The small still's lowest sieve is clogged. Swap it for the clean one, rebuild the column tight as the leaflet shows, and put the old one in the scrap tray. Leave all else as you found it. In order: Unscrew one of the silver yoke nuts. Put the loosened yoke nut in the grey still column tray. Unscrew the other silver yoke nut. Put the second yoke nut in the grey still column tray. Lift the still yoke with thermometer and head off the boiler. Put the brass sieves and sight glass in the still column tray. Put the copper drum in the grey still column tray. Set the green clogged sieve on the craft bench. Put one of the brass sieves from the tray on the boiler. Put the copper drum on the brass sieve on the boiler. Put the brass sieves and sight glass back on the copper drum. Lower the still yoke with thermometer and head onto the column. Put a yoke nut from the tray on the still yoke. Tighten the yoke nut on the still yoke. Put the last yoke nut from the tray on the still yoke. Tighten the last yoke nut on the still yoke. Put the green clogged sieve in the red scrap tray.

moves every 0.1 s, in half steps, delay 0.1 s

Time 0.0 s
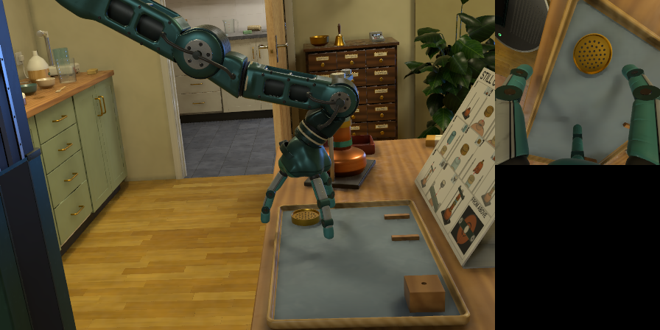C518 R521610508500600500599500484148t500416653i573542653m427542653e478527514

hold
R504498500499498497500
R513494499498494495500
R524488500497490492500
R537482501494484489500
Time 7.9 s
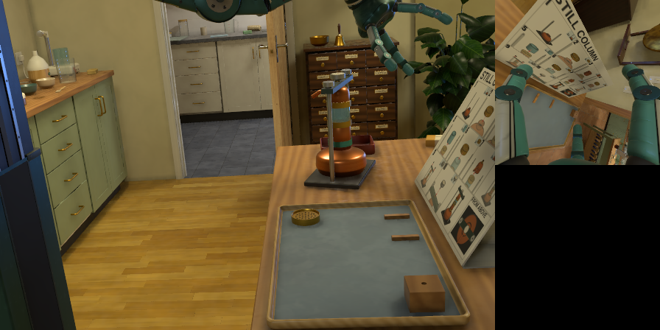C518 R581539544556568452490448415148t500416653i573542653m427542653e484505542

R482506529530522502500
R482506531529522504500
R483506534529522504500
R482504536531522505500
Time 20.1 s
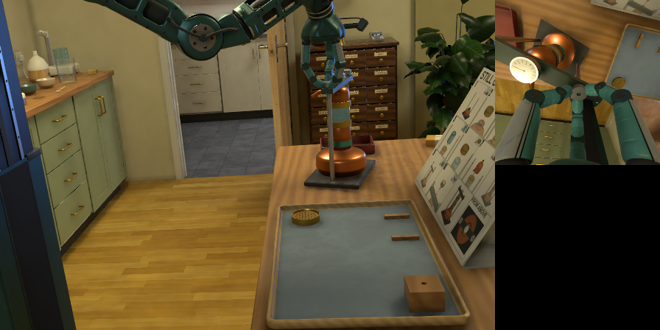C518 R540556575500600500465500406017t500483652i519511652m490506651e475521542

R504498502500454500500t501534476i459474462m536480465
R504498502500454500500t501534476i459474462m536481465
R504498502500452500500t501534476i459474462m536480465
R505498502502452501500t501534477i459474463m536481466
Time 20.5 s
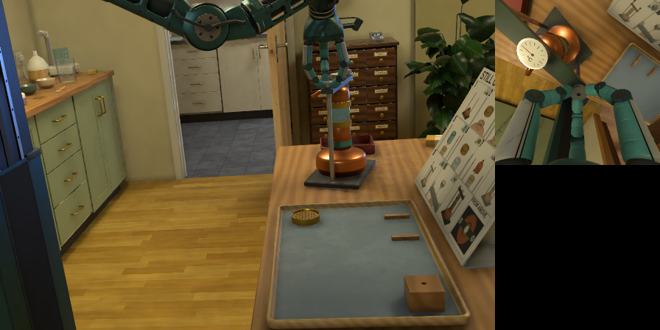C518 R540556574500600500497500400017t500483651i519511652m490506651e479515542

R505498504502454501500t501534477i459473462m536481466
R505498504500454500500t501534477i459473462m536481466
R504498506500454500500t501534477i459473462m536481466
R504498506500462500500t501534477i459473462m536481466
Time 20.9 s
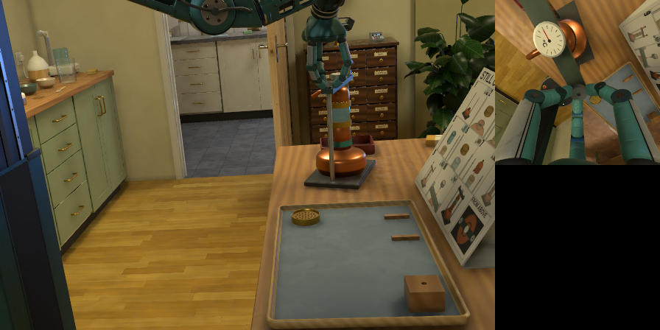C518 R540556574500600500533500406017t500483651i519511652m490506651e483507542

R503498508502472501500t501534477i459473462m536481466
R503498508501484498500t501534477i459473462m536481466
Rt501534477i459473462m536481466
R502498510500498500500t501534477i459473462m536481467
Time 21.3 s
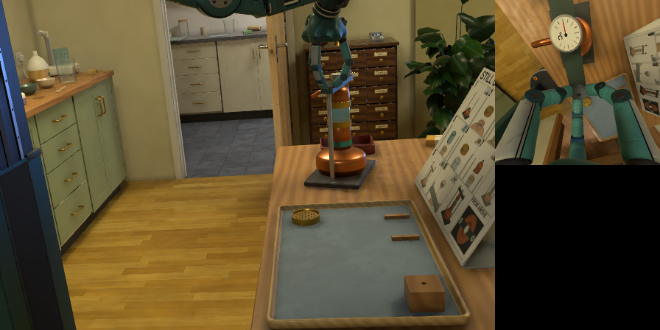C518 R541556573500600500545500411017t500483651i519511652m490506651e484503543

Rt501534477i459473462m536481467
Rt501534477i459473462m536481467
Rt501527484i467478474m529485477
Rt500510496i487491494m511494494
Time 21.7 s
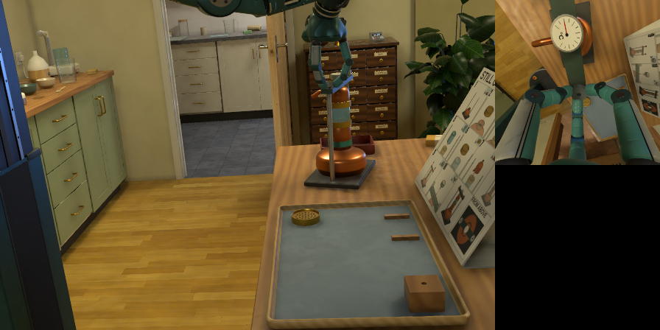C518 R541556573500600500545500411017t500483651i519511652m490506651e485502543

Rt500499500i500500501m500500501
R502498510t500499500i501500500m499500500
R502498510500504500500t500498499i501501499m500500499
R501500507500520500500t500498499i501501499m500500498
R500502504500540500500t500494500i504503500m497502498
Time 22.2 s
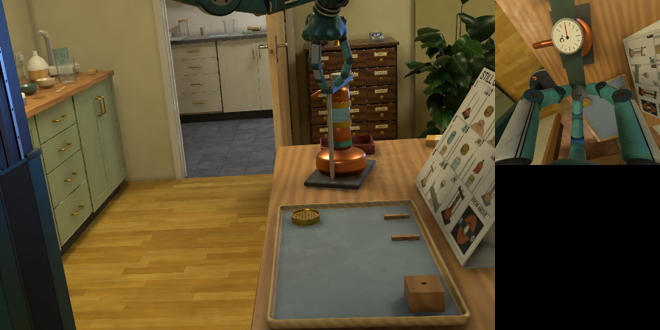C518 R541556574500600500540500409025t500480651i521512652m484509653e484503543

R498502504500566500500t500494501i506503500m492505498
R498500504500586500500t500495501i504502500m490506499
R497500501500596500500t500497501i501500500
R498500499501596498500i498499500m497502501
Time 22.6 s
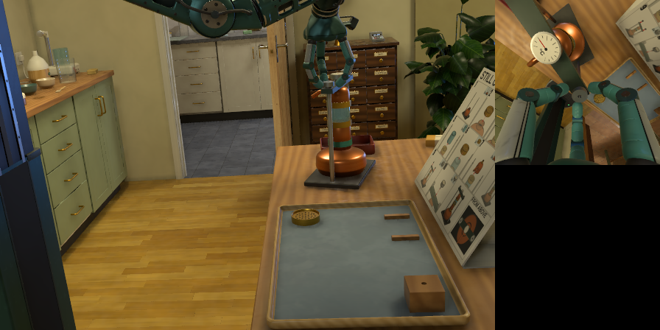C518 R541556575500600500485500401039t500474652i525515652m476514651e477517542

R498502499501596498500m500500501
R499502502500594500500
R499500502500578500500m501499500
R500500500500556500500
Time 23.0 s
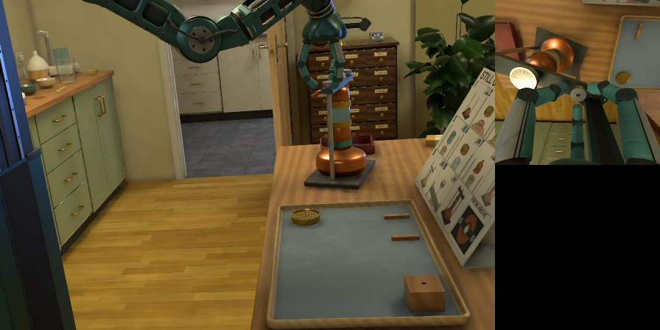C518 R541556575500600500433500426038t500473653i523514652m475514652e471525544

R500500500500530500500
hold
hold
Rt500503500i498499500m502499500
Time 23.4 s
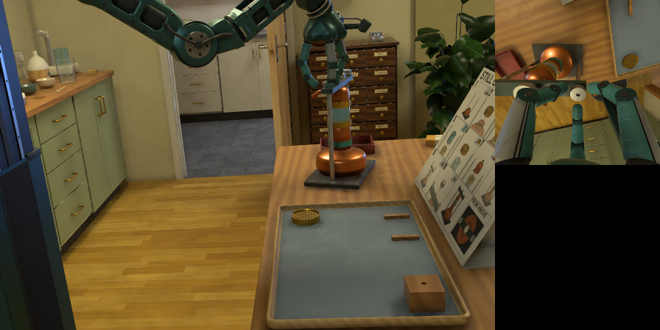C518 R541556575500600500420500440038t500473653i523513652m476514652e470526545

Rt500505500i496498500m504498500
Rt500505500
Rt500505500i496498500m504498500
Rt500505500i496498500m504498500
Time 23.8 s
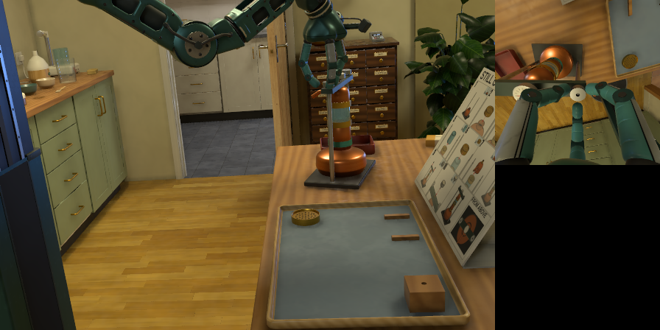C518 R541556575500600500420500440029t500479653i520512652m479512652e470526545

Rt500505500i499499500m504498500
R500500500500498500500t500500499i501500500m504498500
R498500499500486500500m504498500
R498500499500472500500t500499499m504498500
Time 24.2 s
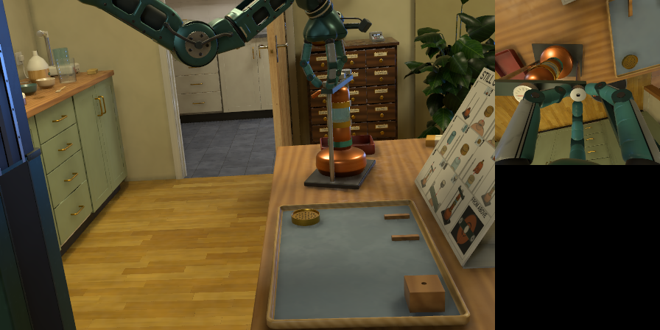C518 R541556575500600500424500435025t500479652i520512653m484509652e470525545

R500500500500454500500m504498500
R500500500500438500500m504498500
R500500500500430500500m504498500
R503500499500430500500t500503499i495497498m504498498
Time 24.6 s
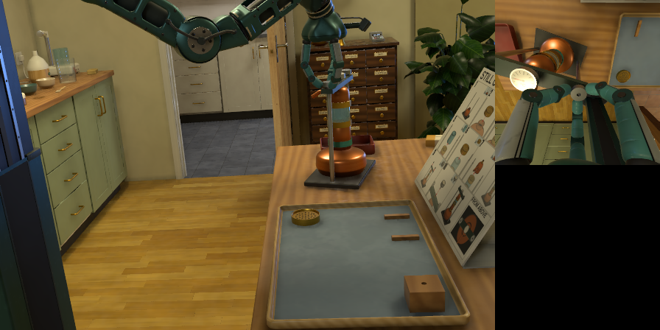C518 R541556575500600500454500411024t500479652i521512653m487508653e473522543

R502500501500430500500t500508497i489493495m509495494
R502500501502430501500t500512495i483490492m515491490
R503498499502430501500t500511495i482490491m516491490
R504498502500430500500
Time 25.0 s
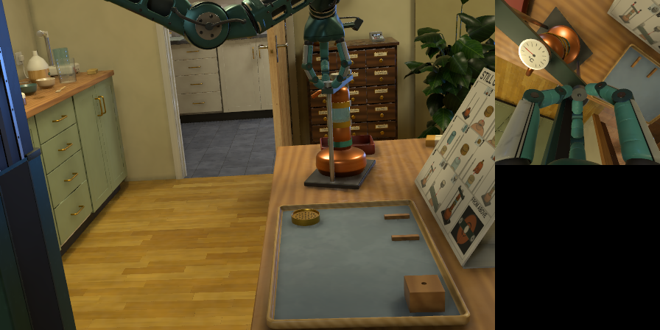C518 R541556574500600500508500400019t500482651i520511652m488507652e479514542

R503498503500430500500
R502498505500432500500
R502498505500442500500
R502498505500458500500
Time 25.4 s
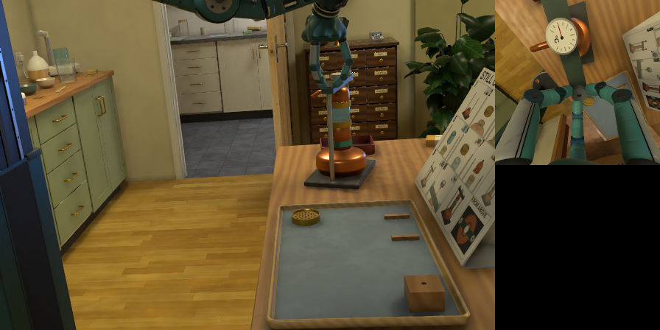C518 R541556574500600500550500413019t500483651i519511652m488507652e485501543

R501498507500476500500
hold
hold
hold
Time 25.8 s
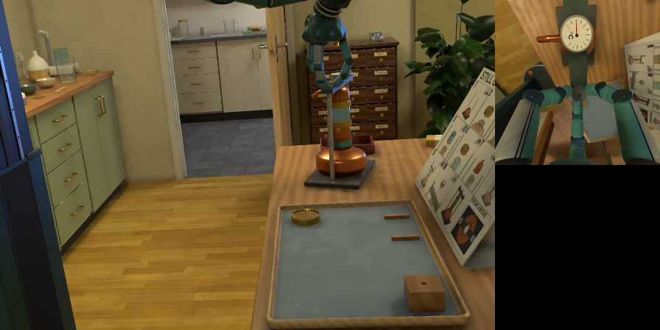C518 R541556574500600500556500417019t500483651i520511652m488507652e487496544

Rt500505498i491495496m508496496
Rt500501500i499500500m501500500
Rt500499500i501500500m499500500
Rt500498500i501501500m499501500
Rt500497500i502501500m500500499
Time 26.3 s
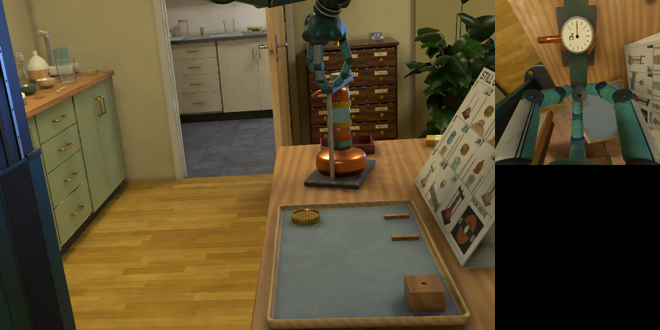C518 R541556574500600500556500417023t500482651i521512653m485509653e487496544

Rt500497500i502501500m500500499
Rt500495501i504502500m494504499
Rt500495501i502501500m493504499
Ri501500500m493504499
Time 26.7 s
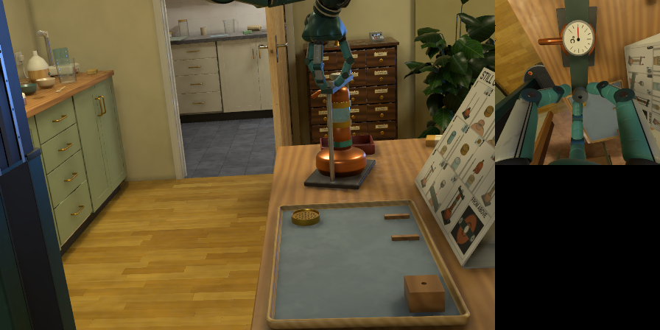C518 R541556575500600500556500417031t500477652i524514653m481511652e487496544

Ri499499500m497502500
R501500498500510500500t500499500
R501500498500526500500t500499500
R500500500500548500500
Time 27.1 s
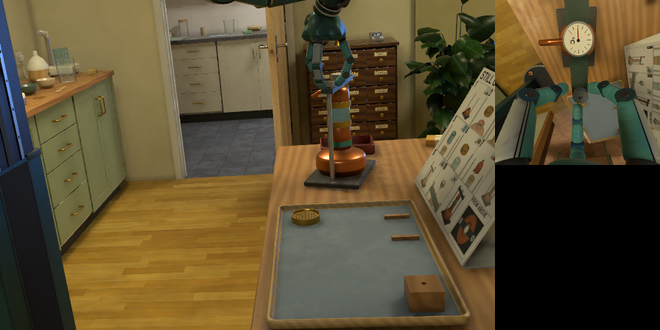C518 R541556575500600500549500413036t500474652i523513652m477513652e486500544

R500500500500570500500
R498500499500582500500
R498500499500586500500
R497500501500588500500
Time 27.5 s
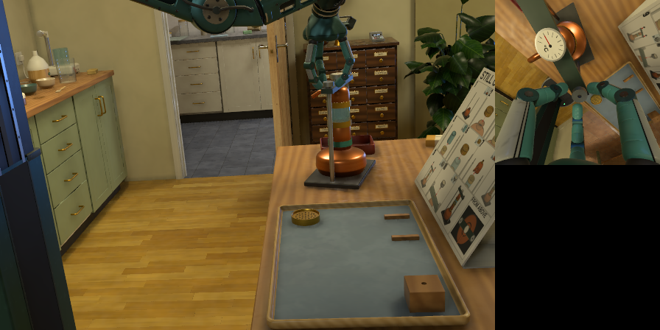C518 R541556575500600500504500400037t500474652i523513652m477513652e479515542

R497502501500588500500
R499502502501588498500
R500500500501586498500
R499500502500578500500
